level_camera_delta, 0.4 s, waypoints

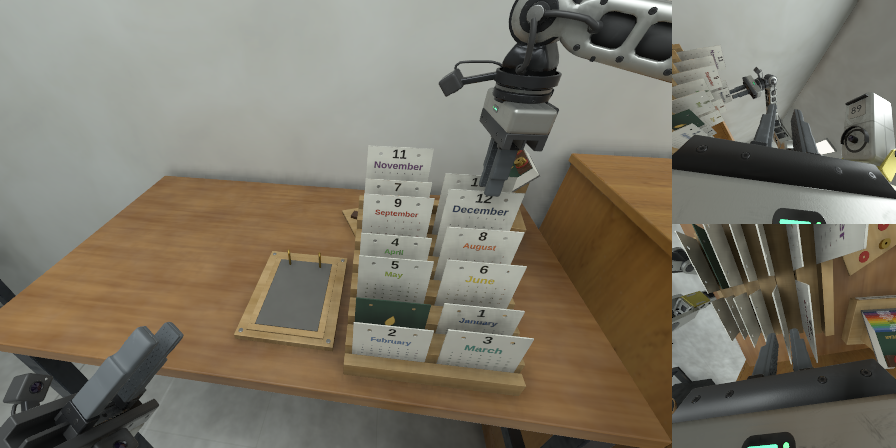R 230 225 402, 0 100 -1, 13 1 99, 18. L -161 246 156, 63 -59 51, -16 -73 -66, 22. Base. Head -21 37. Camera 475, 0 60 80, 100 0 0

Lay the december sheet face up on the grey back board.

R500526499 L500500500500500500501 B500500500 E501500
